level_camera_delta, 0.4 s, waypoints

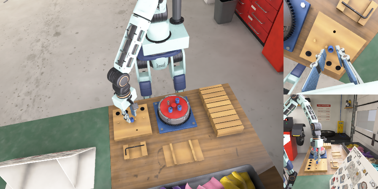R -164 832 539, 0 100 0, -60 0 -80, 33. Base. Camera 903, -10 77 62, 99 13 0

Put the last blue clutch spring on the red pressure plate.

R500516500500500500500 B500500500
